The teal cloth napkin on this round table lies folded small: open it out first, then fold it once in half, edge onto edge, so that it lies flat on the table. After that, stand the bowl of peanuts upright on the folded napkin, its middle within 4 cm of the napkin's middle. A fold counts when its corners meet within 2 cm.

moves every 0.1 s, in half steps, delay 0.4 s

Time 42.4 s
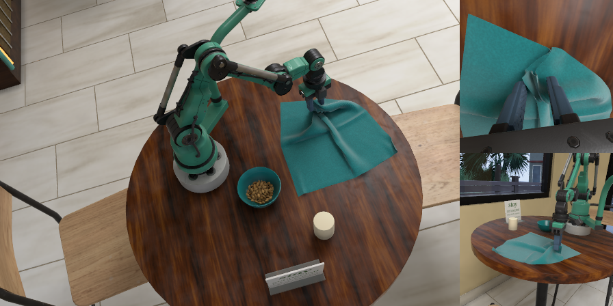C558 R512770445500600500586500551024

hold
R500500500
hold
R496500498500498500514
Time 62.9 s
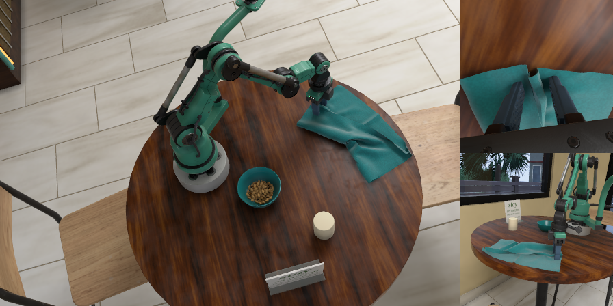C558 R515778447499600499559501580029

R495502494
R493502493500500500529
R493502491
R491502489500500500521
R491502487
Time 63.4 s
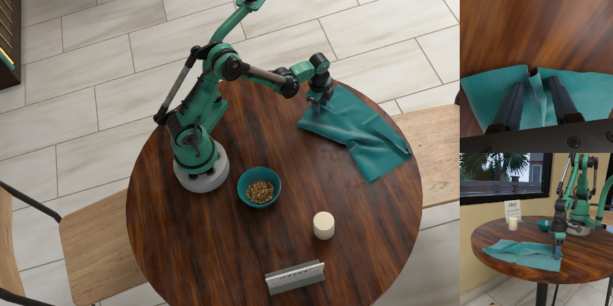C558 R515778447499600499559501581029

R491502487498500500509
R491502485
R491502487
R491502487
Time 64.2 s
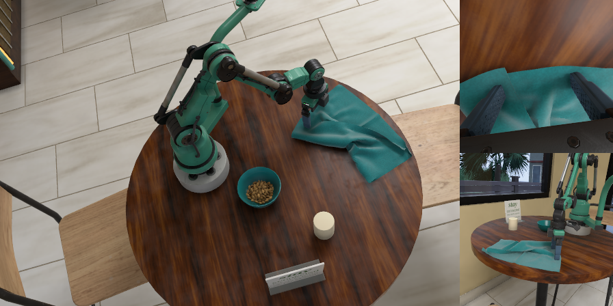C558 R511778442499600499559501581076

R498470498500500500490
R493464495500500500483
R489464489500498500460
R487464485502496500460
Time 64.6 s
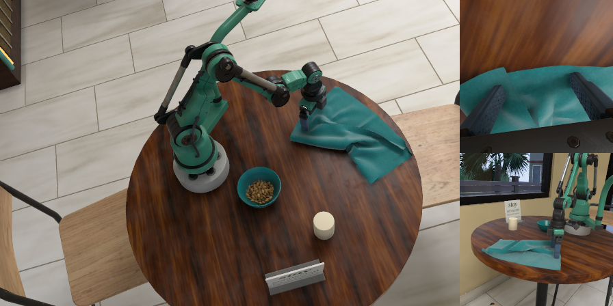C558 R510778440499600499559501581076

R484466483502494498460
R489480489502496498480
R498494496500500500500
R500500500
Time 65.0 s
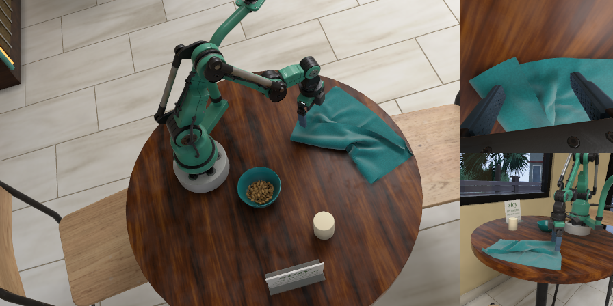C558 R508771439499600499558501581076

hold
hold
hold
hold
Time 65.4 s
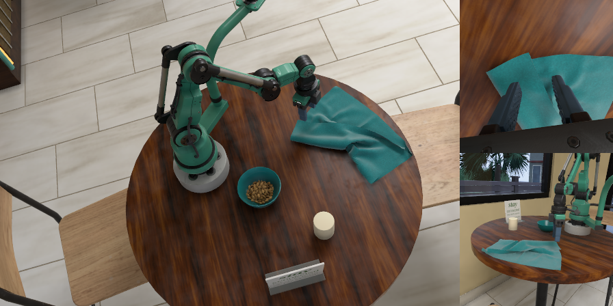C558 R506766437500600500556500583036

R487534491502478500500
R476566484502460500500
R483554490500472500500
R496530496500490500500
R500514500
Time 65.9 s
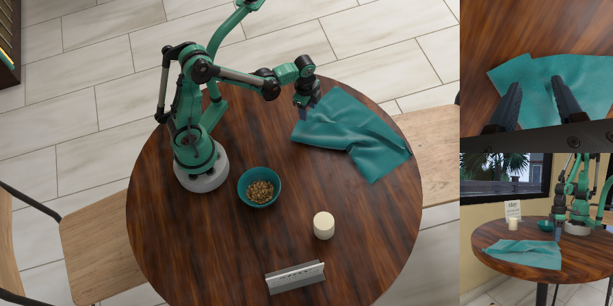C558 R505769436500600501551499586034

R500510500
hold
hold
hold
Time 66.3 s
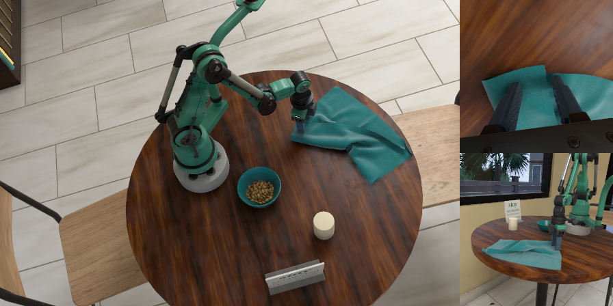C558 R503778435500600501539499592034

hold
R500500500
R500498500500500500490
R500498498
R500500496500500500490
R498500496500500500492
R497500494500500500490
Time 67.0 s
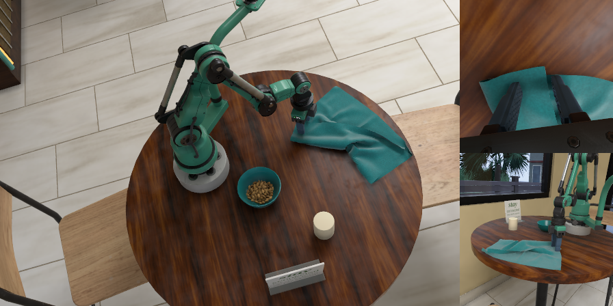C558 R503778435500600501539499592034

R497500492500500500490
R497500492500500500493
R497500494500500500493
R497500494500500500493
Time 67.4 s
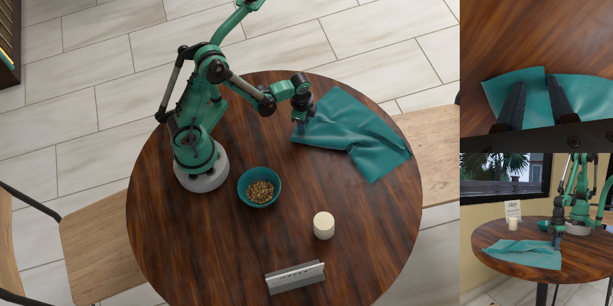C558 R503778434500600501539499592024

R497500494
R497500494500500500495
hold
R498498496
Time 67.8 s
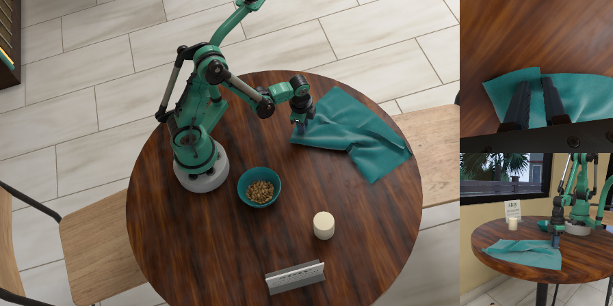C558 R502778432500600501539499592014

R497482494
R497466492
R497474494
hold
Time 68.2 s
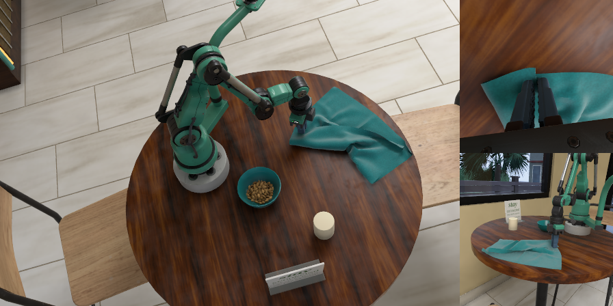C558 R502778431500600501539499592005

hold
hold
hold
R511496527511510493500
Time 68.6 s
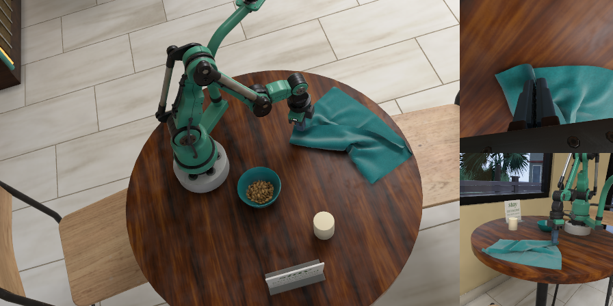C558 R501773430500600501539499592002

R519492554523520488500
R526492564525524488500
R530494560519524490500
R533496557511526493500
R539500553504528498500
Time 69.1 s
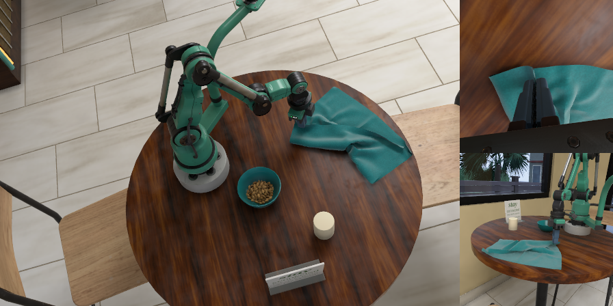C558 R502772434504600507544492589002

R542504544495526507500
R544504536487526513500
R547506528482526518500
R544508522480522520500
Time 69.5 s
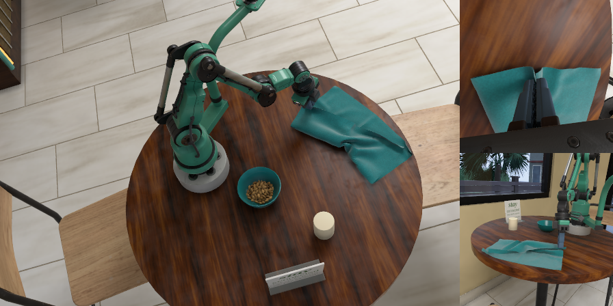C558 R509771447513598517559479578002

R527504512487514513500
hold
R502500500
hold
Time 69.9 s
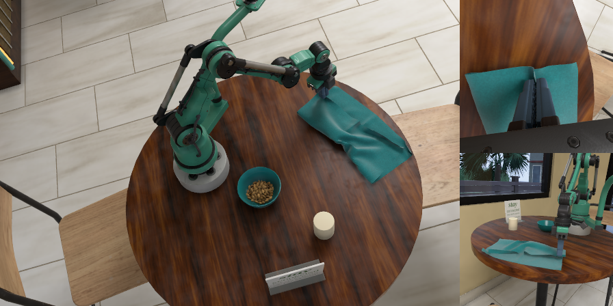C558 R520773455504600504575495566002

R502500502
R517504510
R532510521
R532518519
R523522512
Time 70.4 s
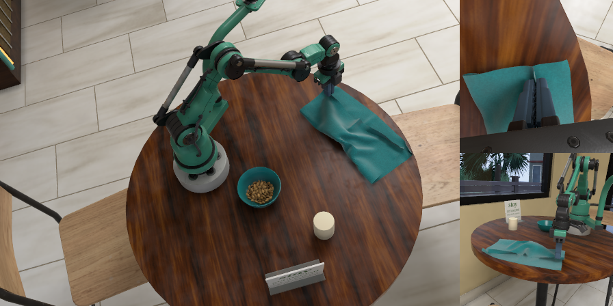C558 R522773456500600500578500563002

R513514507
hold
hold
R500500500
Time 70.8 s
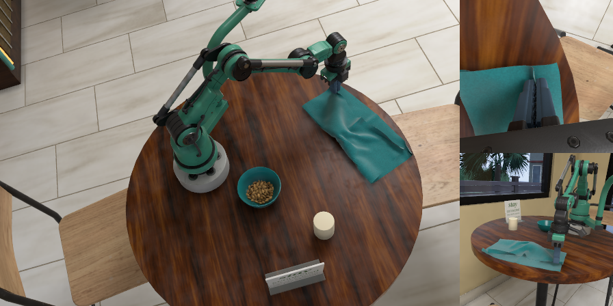C558 R527775459500600500578500563002

R500500500500500500520
hold
R500498500
R500496500
hold
R500498500
R502492498
